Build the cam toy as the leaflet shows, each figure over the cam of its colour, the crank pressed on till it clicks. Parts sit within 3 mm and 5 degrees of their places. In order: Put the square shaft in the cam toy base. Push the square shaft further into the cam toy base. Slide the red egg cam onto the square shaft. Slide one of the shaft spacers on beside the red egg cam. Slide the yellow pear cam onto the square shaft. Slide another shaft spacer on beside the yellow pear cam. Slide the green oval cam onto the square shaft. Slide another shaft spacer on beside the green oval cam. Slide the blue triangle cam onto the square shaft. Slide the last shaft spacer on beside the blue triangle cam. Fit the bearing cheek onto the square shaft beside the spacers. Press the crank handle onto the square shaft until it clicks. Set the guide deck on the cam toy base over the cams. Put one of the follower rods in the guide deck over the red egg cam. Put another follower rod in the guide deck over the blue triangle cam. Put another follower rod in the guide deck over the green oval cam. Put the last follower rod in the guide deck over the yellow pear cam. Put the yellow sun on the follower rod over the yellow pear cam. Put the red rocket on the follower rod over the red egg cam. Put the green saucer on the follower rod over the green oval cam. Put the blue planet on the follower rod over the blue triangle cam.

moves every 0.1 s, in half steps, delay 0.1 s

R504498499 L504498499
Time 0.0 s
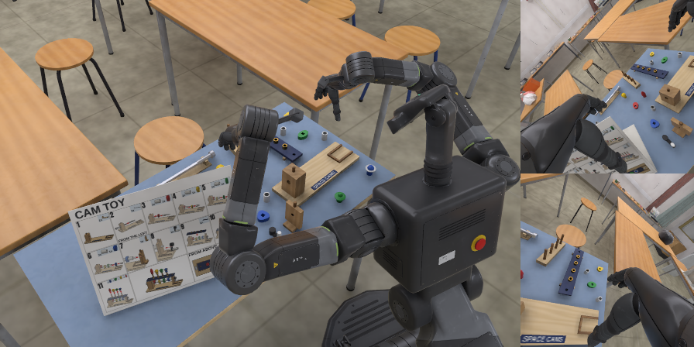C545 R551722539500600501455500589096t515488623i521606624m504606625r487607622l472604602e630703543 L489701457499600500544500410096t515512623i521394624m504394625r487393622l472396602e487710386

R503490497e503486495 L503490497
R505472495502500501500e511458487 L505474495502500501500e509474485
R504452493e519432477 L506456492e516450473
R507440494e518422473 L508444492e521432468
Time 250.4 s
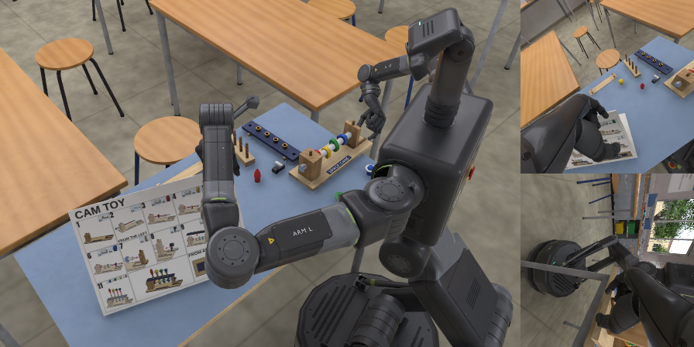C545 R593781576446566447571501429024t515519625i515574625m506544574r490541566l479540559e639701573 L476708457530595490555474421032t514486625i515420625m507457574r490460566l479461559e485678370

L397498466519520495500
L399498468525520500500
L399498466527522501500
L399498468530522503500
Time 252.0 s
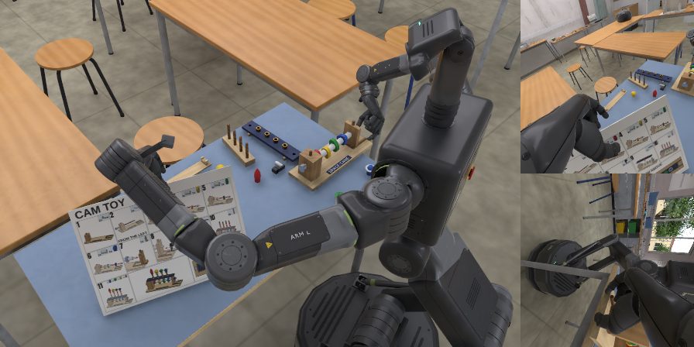C545 R591781574447567448570501429024t517519625i516573625m506544574r490541566l479540559e640699573 L439707447531594510531500405032t514486625i515420625m507457574r490460566l479461559e485684371

R457498453i499501501
R447498445t493500500i498503501
R436500434t491502499
R495496495500500500500t488503499i496508502 B500500500
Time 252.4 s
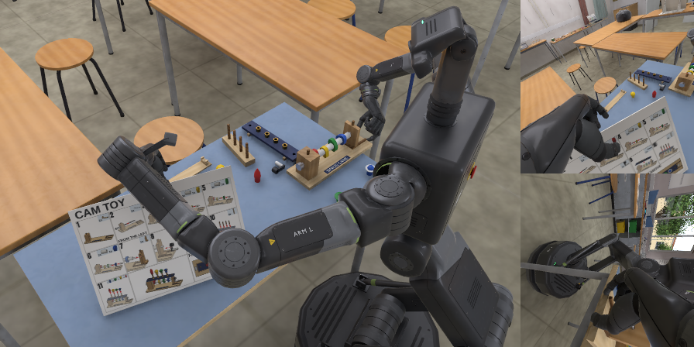C545 R591780572448570450570501428025t523515625i519568624m506544574r490541566l479540559e642698573 L440707448531595510531500405032t514486625i515420625m507457574r490460566l479461559e485684372

Rt486505499i494511503
Rt487504499i495510501
R491500488t490502500i499501500
Rt489502500
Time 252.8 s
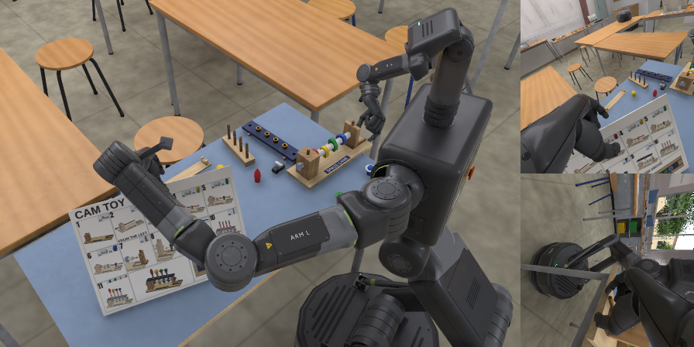C545 R592780573449571451570501428026t517519624i515576626m506544574r490541566l479540559e642697573 L438708446532594511531500405032t514486625i515420625m507457574r490460566l479461559e485684371

hold
R491500488498498500500t489502499i499500499
R491498490
R494498491
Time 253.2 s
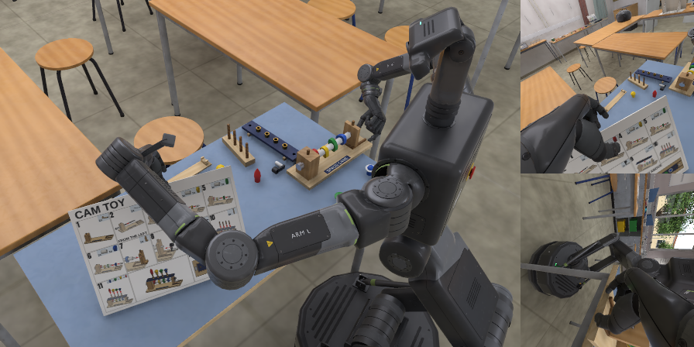C545 R592780573448570451569501427026t516519625i514576625m506543574r490541566l479540559e643697573 L439707447531594510531500405032t514486625i515420625m507457574r490460566l479461559e485684372

R494498493i501499500
R497498495t489502499
R497498495
R499498496
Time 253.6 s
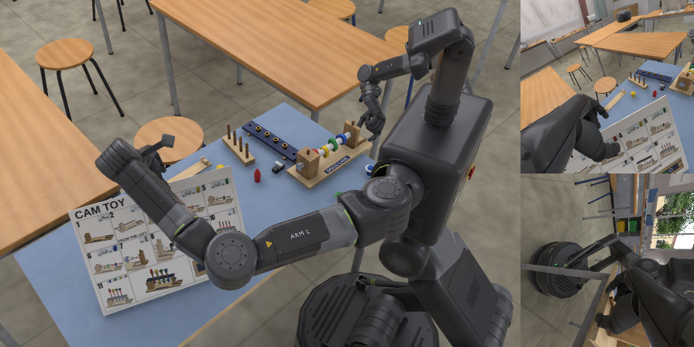C545 R592780574448570451569501428025t514519624i515575625m506543574r490541566l479540559e642698573 L439707447531594510531500405032t514486625i515420625m507457574r490460566l479461559e485684372

hold
R499498496t493501499
R497500497499498502500t494500499
R494508500496500507500t496500499
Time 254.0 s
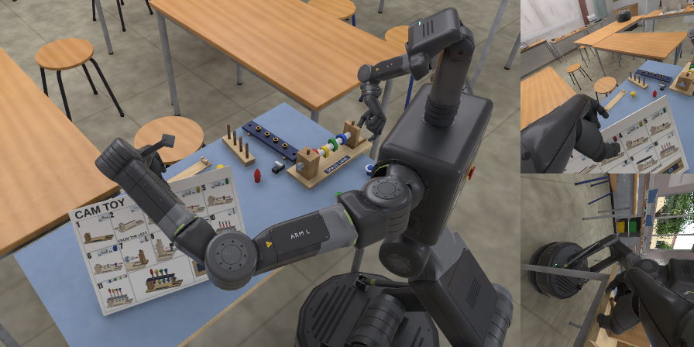C545 R593781574448570451569500428024t511520624i515575625m506543574r490541566l479540559e642698573 L439707447531594510531500405032t514486625i515420625m507457574r490460566l479461559e485684372

R492514500494502508500
R491516496495502505500t499498500
R490510492t501497501
R489504490499498502500t502496501
